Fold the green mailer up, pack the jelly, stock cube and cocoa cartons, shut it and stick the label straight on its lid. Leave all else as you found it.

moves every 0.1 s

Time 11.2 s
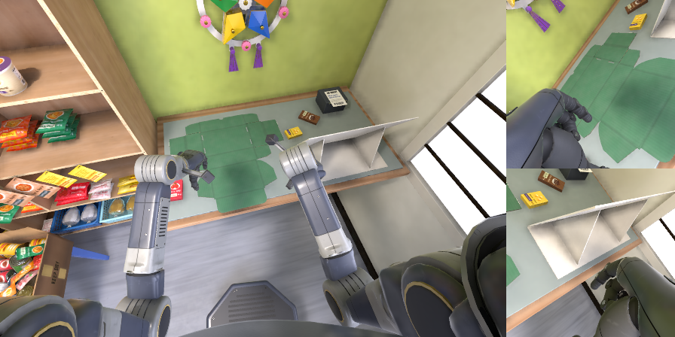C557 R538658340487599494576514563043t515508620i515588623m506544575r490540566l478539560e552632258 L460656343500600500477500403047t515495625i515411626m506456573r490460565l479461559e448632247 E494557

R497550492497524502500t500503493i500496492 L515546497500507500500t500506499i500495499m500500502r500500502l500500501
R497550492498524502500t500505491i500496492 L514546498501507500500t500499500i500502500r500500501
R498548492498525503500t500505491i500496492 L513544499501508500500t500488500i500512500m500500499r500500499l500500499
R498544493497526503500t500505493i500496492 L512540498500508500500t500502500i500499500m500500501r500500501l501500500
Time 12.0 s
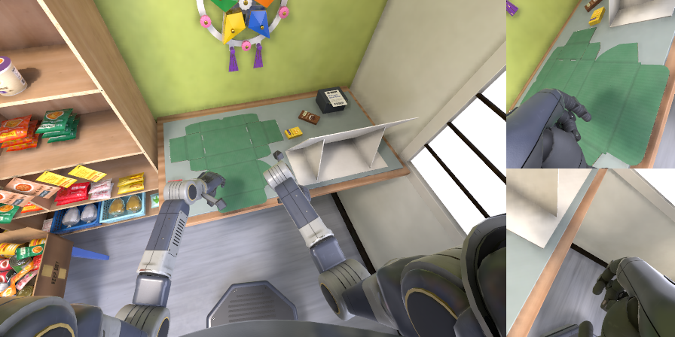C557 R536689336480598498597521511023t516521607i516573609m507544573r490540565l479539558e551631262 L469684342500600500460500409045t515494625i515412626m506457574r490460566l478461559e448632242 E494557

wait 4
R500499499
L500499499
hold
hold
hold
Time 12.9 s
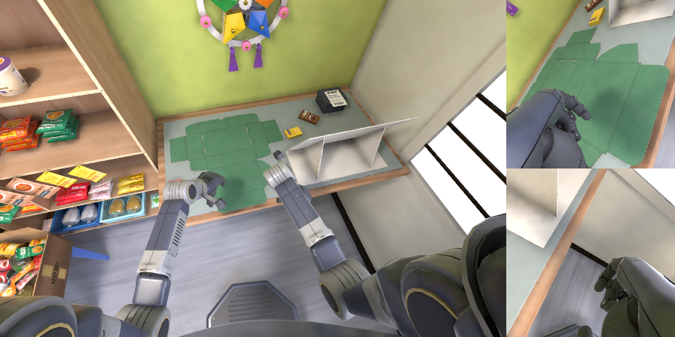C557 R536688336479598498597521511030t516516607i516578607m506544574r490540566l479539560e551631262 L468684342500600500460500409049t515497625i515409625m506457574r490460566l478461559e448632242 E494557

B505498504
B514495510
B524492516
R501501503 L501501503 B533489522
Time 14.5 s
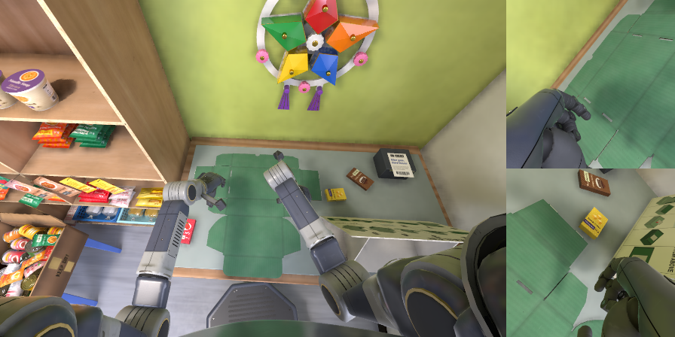C557 R536689335479598497597521511030t516516607i516578607m506544574r490540566l479539560e550631259 L468684341500600500460500409049t515497625i515409625m506457574r490460566l478461559e447632240 E494557

hold
hold
hold
hold
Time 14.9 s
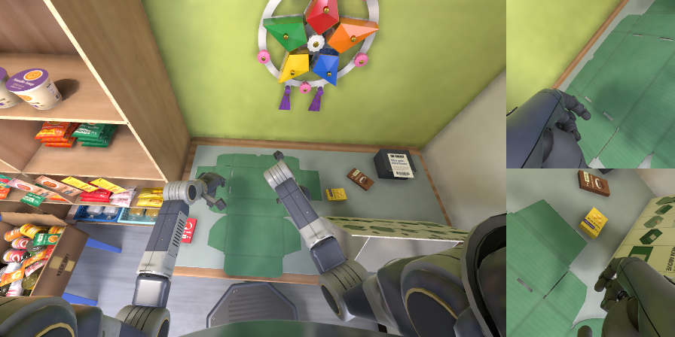C557 R536688336480598498597521511030t516516607i516578607m506544574r490540566l479539560e551631262 L469684342500600500459500409049t515497625i515409625m506457574r490460566l478461559e448632243 E494557

hold
hold
Re505500502
Re509499505 L500499497
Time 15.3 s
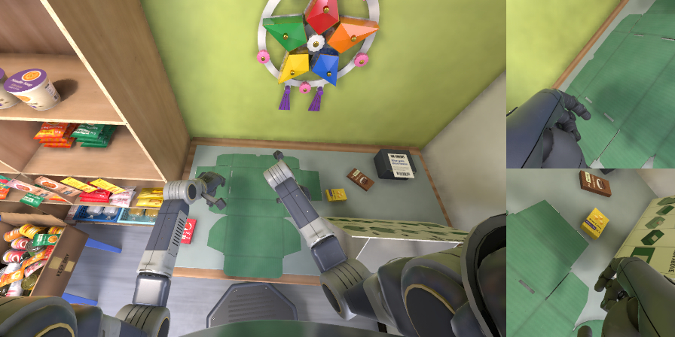C557 R536688336479598498597521511030t516516607i516578607m506544574r490540566l479539560e551631262 L468684342500600500460500409049t515497625i515409625m506457574r490460566l478461559e448632242 E494557

Re511499506
Re511499507
Re512498508
Re513498508
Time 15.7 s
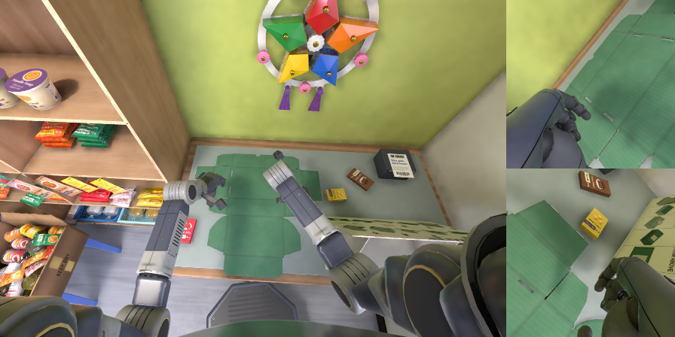C557 R536688336479598498597521511030t516516607i516578607m506544574r490540566l479539560e556631265 L468684342500600500460500409049t515497625i515409625m506457574r490460566l478461559e448632242 E494557

Re514497509
Re515496510
Re516495512
Re517494514
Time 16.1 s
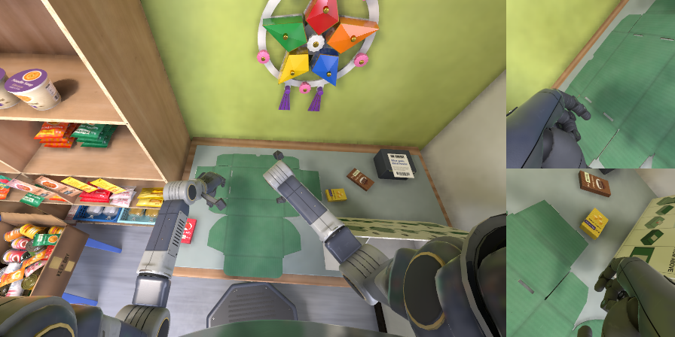C557 R536688336480598498597521511030t516516607i516578607m506544574r490540566l479539560e563629269 L468684342500600500460500409049t515497625i515409625m506457574r490460566l478461559e448632242 E494557

Re519493516
Re520491519
Re520488521
R499499499e520486523
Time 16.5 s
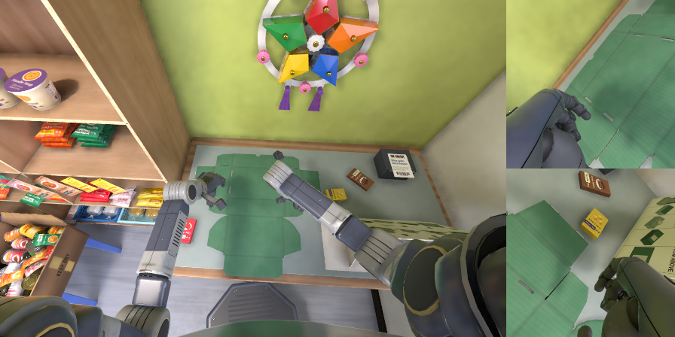C557 R536688336480598498597520511030t516516607i516578607m506544574r490540566l479539560e571625276 L468684342500600500460500409049t515497625i515409625m506457574r490460566l478461559e448632242 E494557

Re519484525
Re518481526
R500499499e516478527
Re514477528
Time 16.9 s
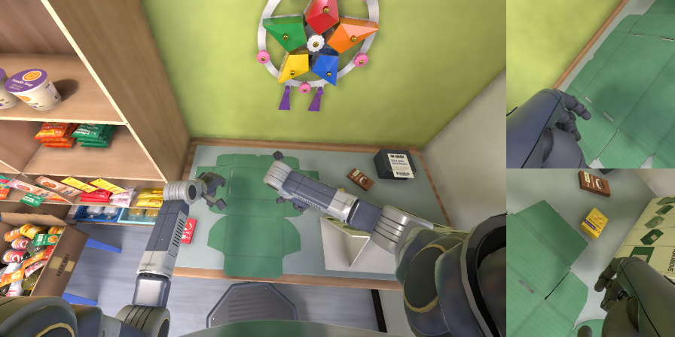C557 R536689336480598498597520511030t516516607i516578607m506544574r490540566l479539560e579617287 L468684342500600500460500409049t515497625i515409625m506457574r490460566l478461559e448632242 E494557

Re511475529
Re508473530
Re504471530
Re501471528
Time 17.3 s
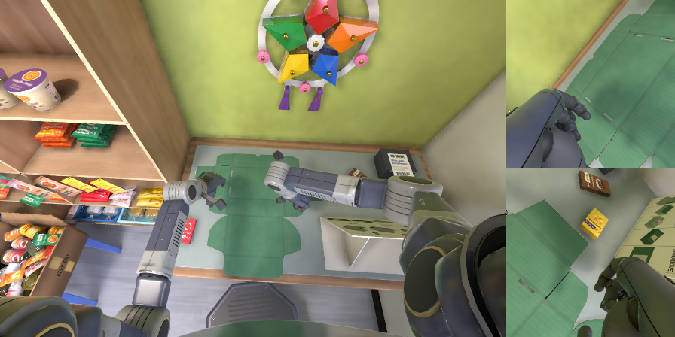C557 R536688336480598498597521511030t516516607i516578607m506544574r490540566l479539560e583606300 L468684342500600500460500409049t515497625i515409625m506457574r490460566l478461559e448632242 E494557

Re497470528
Re494469527
Re494478518
R500499499
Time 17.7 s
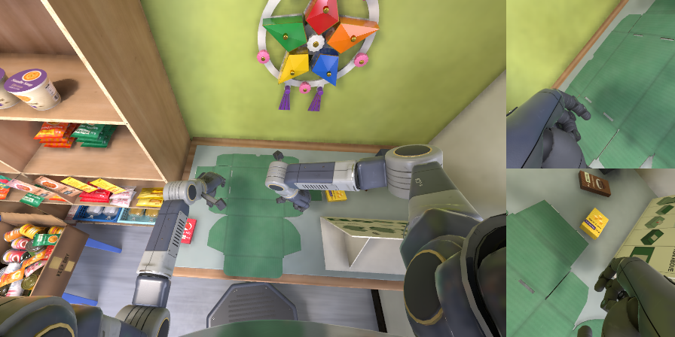C557 R536689336479598498597521511030t516516607i516578607m506544574r490540566l479539560e581594310 L468684342500600500460500409049t515497625i515409625m506457574r490460566l478461559e448632242 E494557

hold
hold
R504502499 L506501498500506500500
R508505499500499500500 L513503498500513500500
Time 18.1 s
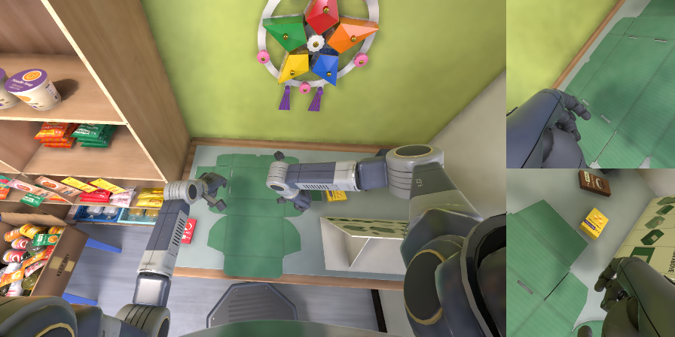C557 R537689336479598498597521511030t516516607i516578607m506544574r490540566l479539560e582594310 L470685342500600500454500411049t515497625i515409625m506457574r490460566l478461559e448632242 E494557

R511509499 L521509498500520500500
R511512499e505508492 L529516497500526500500
R513516499500499500500e505514488 L533523496500530500500
R513518499e504513489 L532527496500530499500
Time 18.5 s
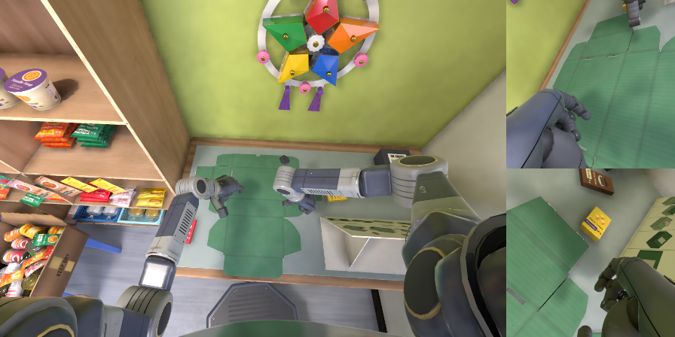C557 R542695336479598497597521512030t516516607i516578607m506544574r490540566l479539560e584597306 L483693341499600500422499437049t515497625i515409625m506457574r490460566l478461559e447631250 E494557

R511518499 L524523496500523499500
R509516499 L515518497500516500500
R506515499 L507517498500509500500
R504513499 L502518499
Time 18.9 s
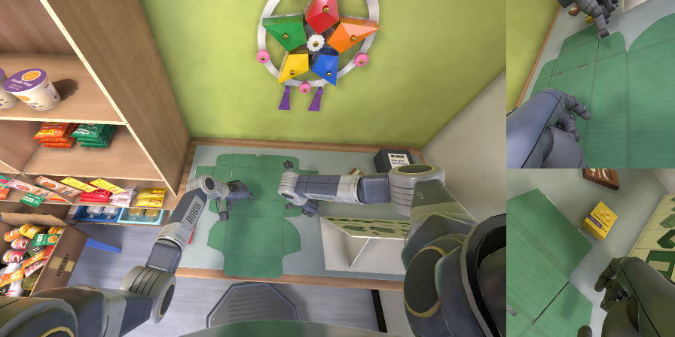C557 R546703336479598497597521512030t516516607i516578607m506544574r490540566l479539560e584601303 L489702340499600500411499455049t515497625i515409625m506457574r490460566l478461559e447630259 E494557

R502512498500499500500 L500516499
R501511499 L499514498
R499511499 L499512499
R497511499 L498514498i499499500
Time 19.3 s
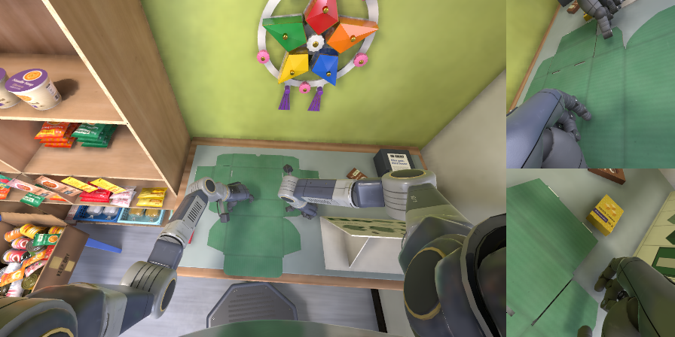C557 R546708336479598497597521513030t516516607i516578607m506544574r490540566l479539560e582604303 L490705342501600501411501454049t516498624i516411626m506457574r490460566l478461559e448629262 E494557

R498508501e493502502 L498515497t499499500
R498503502 Li498497500
R495501502
R492501502 Li498496500
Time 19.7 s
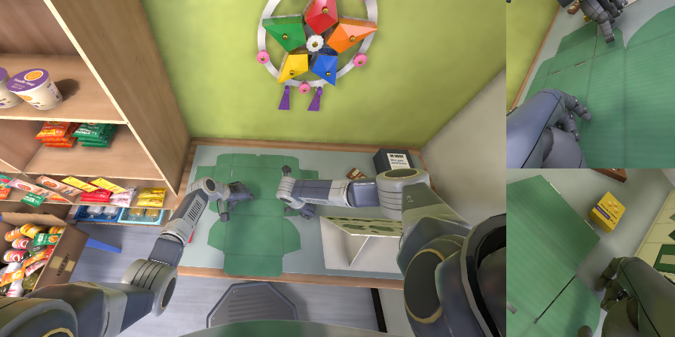C557 R545709337480598497597520513030t516516607i516578607m506544574r490540566l479539560e579604305 L490705343501600501411501455050t516499624i516412626m506457574r490460566l478461559e448629264 E494557

R490501501 Lt499497500
R489501501i500500501 Lt498497500i497495499
R489501501 Lt498496500i497494499
R488502501
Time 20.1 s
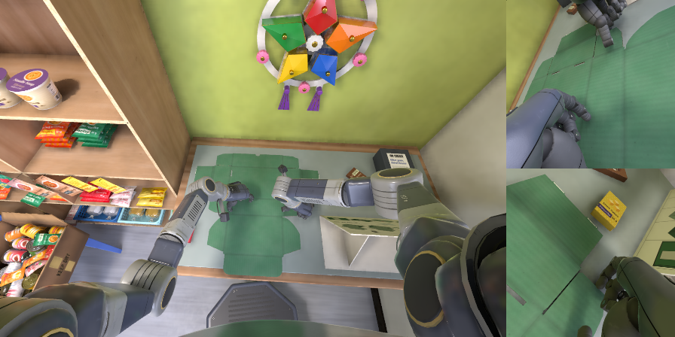C557 R542709338481598498597520513033t516516607i515583607m506544574r490540566l479539560e577605306 L489705343501600501411501455050t515499624i515412625m506457574r490460566l478461559e448629264 E494557

hold
R492502501i501492501 Lt499495501i498493500
R492500501499499505500i501491501
R493497501498499508500i501489501 Li498492499
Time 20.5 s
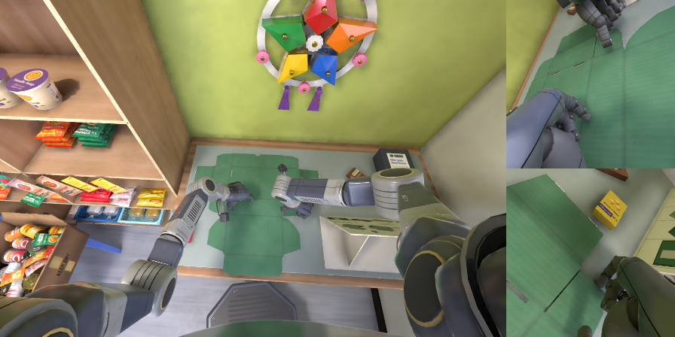C557 R542708338478597497597522512034t516516607i515586608m506544574r490540566l479539560e577605306 L489705342501600501411501455049t515498624i515412626m506457574r490460566l478461559e448629264 E494557

R494492501496499512500i502487500 Lt499495501
R494487501495498515500i502485499e525490494 Lt499494501
R492482502492496515500i502484497 Li499494499
R488479501490494513500i503483496 Lt498495500i500499500
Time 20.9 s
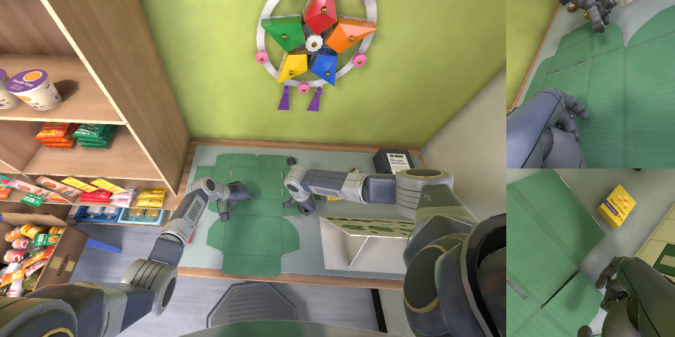C557 R541702337461591487591540512033t516516607i515584609m506544574r490540566l479539560e586601303 L489706343500600501411500454053t515500624i513407625m506457574r490460566l478461559e447629263 E494557

R484479501491492512500i503483496 Lt500490501i502508501m500500499r500500499l501500499
R480482500493491512500i503483496 Lt501483501i503516501m500500497r500500497l501500497
R480488498495490512500 Lt501478500i503520500
R482494497496488513500 Lt501479500i503518500m500500497r500500497l501500497
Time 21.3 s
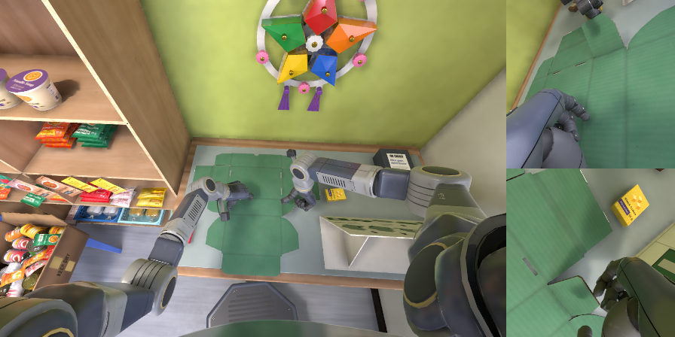C557 R536694337451583474582555519024t516516607i518566602m506544574r490540566l479539560e591598302 L489706343500600501411501454051t515500624i513411625m506456571r490460563l479461557e447629264 E494557

R484497496496486512500i500500503e504500497 Lm500500497r500500497
R484498494497485510500i499504504e500500501 Lt501484501i502513501m500500497r500500497l500500498
R480498495501486504500i498508505e495499506 Lt501488501i502508501m500500497r500500497l500500498
R476497497506488497500i498508504e488497511 Lt500492501i501505501m500500497r500500497l500500498
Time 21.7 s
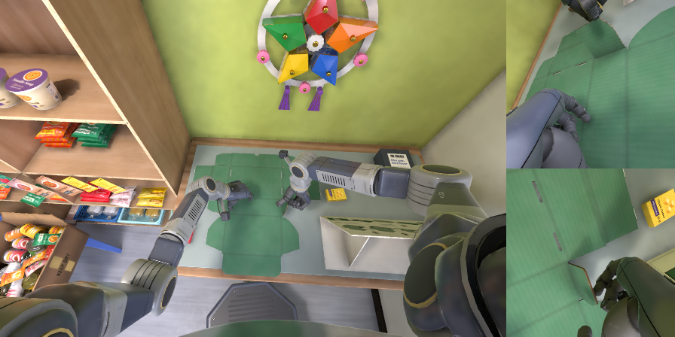C557 R529692334450578462571562535027t516516607i517572607m506544574r490540566l479539560e591598302 L489705343500600501411501454047t515497625i514413625m506456567r490460560l479460554e448629263 E494557

R475501497509491492500i498508503e481498515 Lt500494500i501503500m500500497r500499498l500499498
R477506497511493489500i499506501e475500516 Lt500496500i501501500m500499499l500499499
R478510498512493489500i499504500e471503514 Lt500497500i501500500m500500501r499499501l500499501
R479512498511492490500e469505511 Lm500500503r499499502l500500502
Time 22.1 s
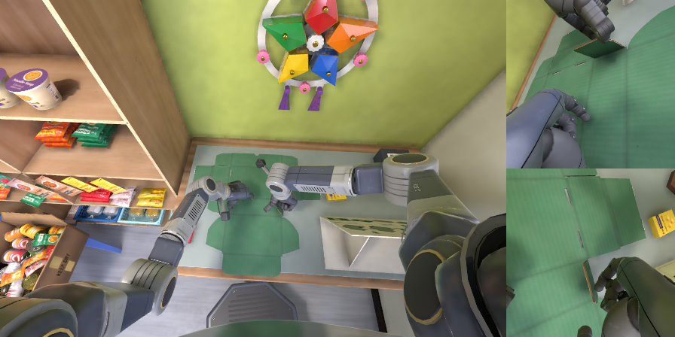C557 R520696334467590471573543552031t516516607i516579609m506544574r490540566l479539560e581598309 L489705343500600501411500454048t515497624i514412625m506456566r490459559l479459553e448629263 E494557

R481515497511490491500e469507508 Lt500498501i501500501m500500503r500500503l500501503
R484517497511489492500i500500499e471508505 Li501499501m500500503r500500503
R488518497509491494500e476508501 Lt500499500m500500503r500500503l501501502
R493517498508493496500e482508499 Lr500500502l501500502
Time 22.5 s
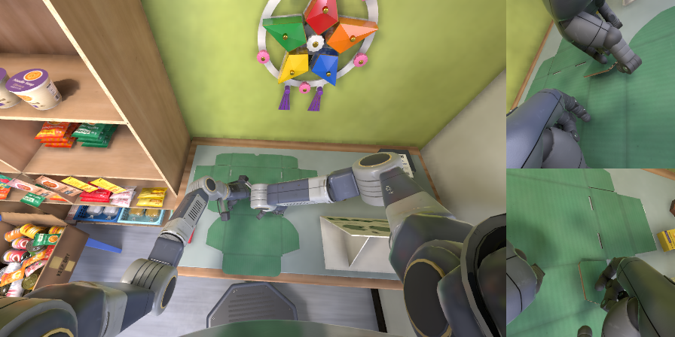C557 R515704333481596482569526568031t516516607i516580608m506544574r490540566l479539560e568601311 L489705343500600501411501454047t515496624i514412626m506456571r490459563l479461556e448629263 E494557

R496515499506494498500i500499500 Lm500500502
R497513499505495499500i500499500 Li501498500r500500501l500500501
Ri500499500 Lm500500501
R498504499 Lm500500501l500500501
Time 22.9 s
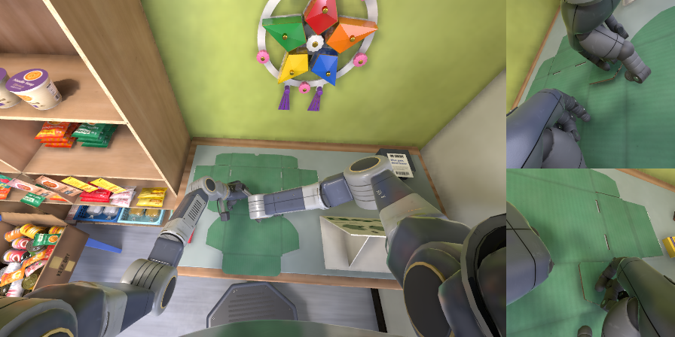C557 R514707333484598487565520573030t516516607i516578606m506544574r490540566l479539560e564603311 L489705343500600501411501454048t515497624i514412625m506456572r490459564l479461558e448629264 E494557

Lr500501501
hold
Ri499501503
R498502499
R499497499498500501500
R502489500497502501500i499501503
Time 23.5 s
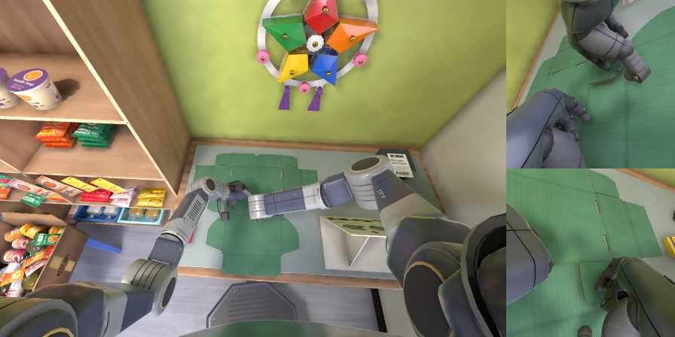C557 R514706333484598487565521573030t516516607i516579608m506544574r490540566l479539560e565603311 L489705343500600501411501454048t515497624i514412625m506456573r490460565l479460558e448629263 E494557

R510480501497504501500
R517475501496505501500e524484505
R525476501496507502500e529483502
R529480500496508503500i500500499e534485497
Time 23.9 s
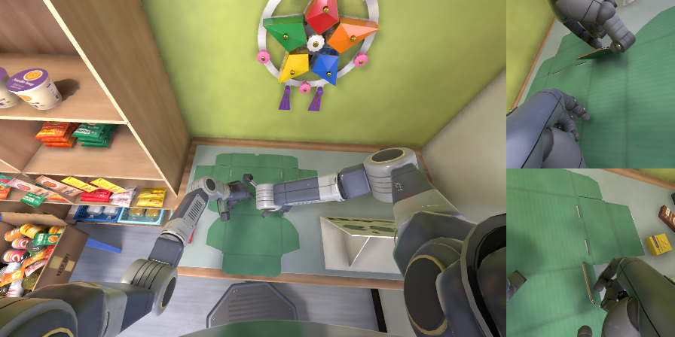C557 R521697333481597484570525566031t516516607i515579609m506544574r490540566l479539560e575597312 L489705343500600501411501454047t515496624i514412625m506456573r490460565l479460558e448629263 E494557

R527481500497506502500i500499498e531486495
R521481500e524486496
R513482500499501500500e517487499
R506485500e510491500
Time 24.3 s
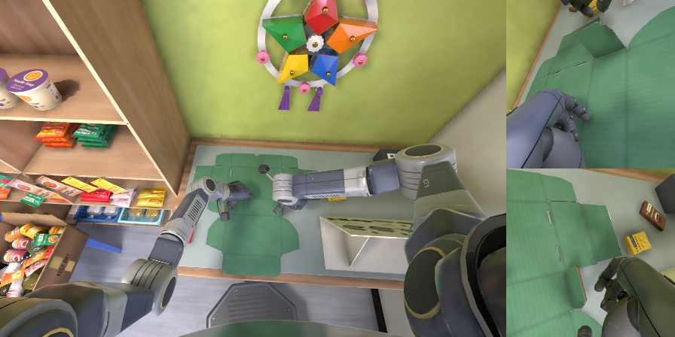C557 R530688333477596482574529561030t516516607i516578607m506544574r490540566l479539560e586591310 L489705343500600501411501454048t515497624i514412625m506456573r490460565l479460558e448629263 E494557

R502491500e505495500
R500497500e501498500
hold
hold
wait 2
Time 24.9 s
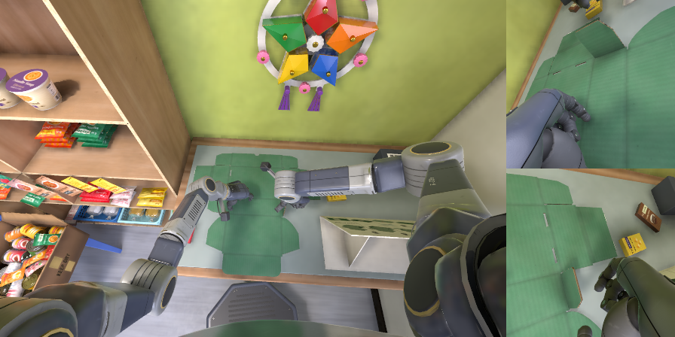C557 R531686333478596482574529561030t516516607i516578607m506544574r490540566l479539560e587590310 L489706343500600501411501454048t515497624i514412625m506456573r490460565l479460558e448629263 E494557

R499501501
hold
R499501500
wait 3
L499515492
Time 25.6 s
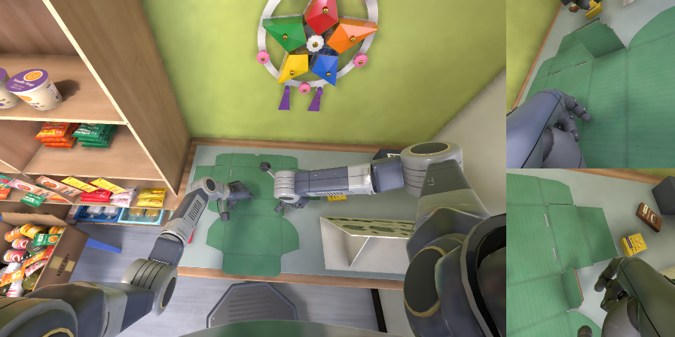C557 R530686333478596482574529561030t516516607i516578607m506544574r490540566l479539560e587591310 L489706343500600501411501454048t515497624i514412625m506456573r490460565l479460558e448629263 E494557

Le494500501
Le490500503
Le490499503
Le491498503
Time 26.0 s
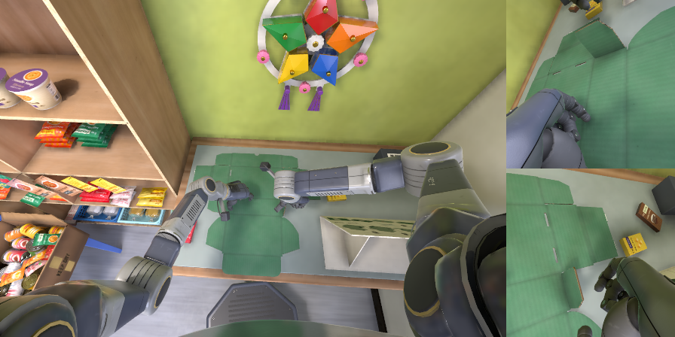C557 R530686333478596482574529561030t516516607i516578607m506544574r490540566l479539560e587590310 L489705343500600501411501454048t515497624i514412625m506456573r490460565l479460558e445629264 E494557

Le491498504
Le491498504
hold
hold
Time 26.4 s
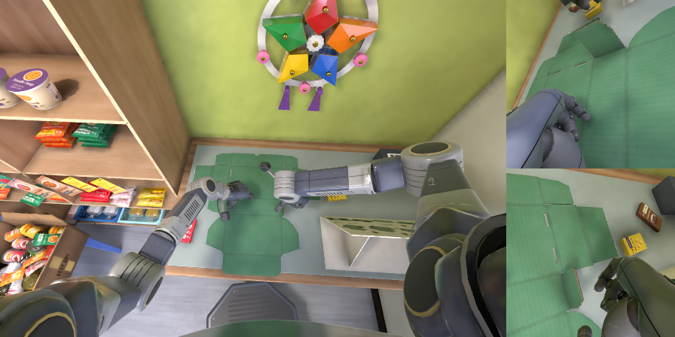C557 R530686333478596482574529561030t516516607i516578607m506544574r490540566l479539560e587590310 L489705343500600501411501454048t515497624i514412625m506456573r490460565l479460558e441628265 E494557

hold
R498500501501495500500 L499509492t500500501i501498500m500500501
R497500502502490500500t500498502i500502502 L499503492t500502500i501496500r500500501l500500501
R495500503504484500500e498493505 L500493493t500506500i501494500m500500501
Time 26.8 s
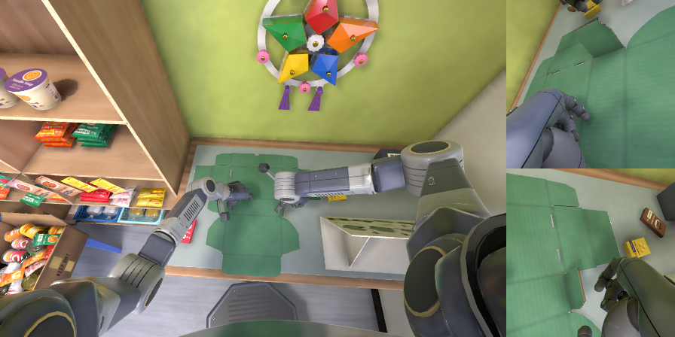C557 R530686333479596482569528567031t516516607i516579608m506544574r490540566l479539560e587590310 L489705342500600500411500454048t514495624i514410625m506456573r490460565l479460559e441628264 E494557

R494500502505479499500t499497504i499503505e497490507 L499484495500499500500t501507500i501495500m500500501
R492500501505476499500i499502503e497490506 L498482498500494499500
R491500502506474499500t500497504i500503505e500495502 L496488497499488499500t500501500
R491502503506473499500t500497504e505502496 L492493499498480500500t500499500
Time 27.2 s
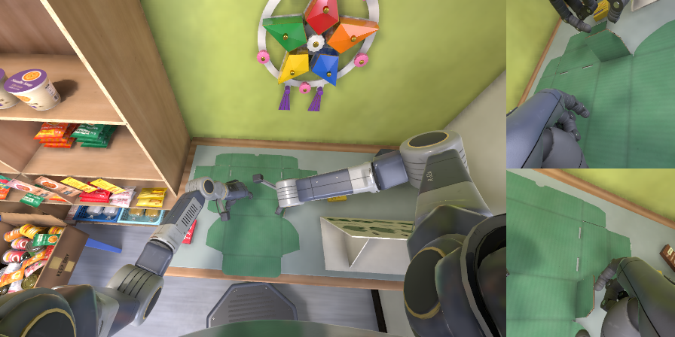C557 R527687334487598483541521589036t515512612i515582613m506544574r490540566l479539560e587586312 L488699340500600499416500446057t515502624i515405625m506456574r490460566l478460559e441630258 E494557

R491504504506473500500t500497504i500503505e508506492 L489497500497472500500t500497500i500503500
R491505504506472500500t500497505i500503505e509508490 L487498500496468500500t500493501i500508501m500500499
R492506504506472499500i500503505e508509490 L486499500496466500500t500497500i500504500m501500500
R491508503506472499500t500496506i500503505e507509490 L485500500496465500500t500496500i500505500m500501500
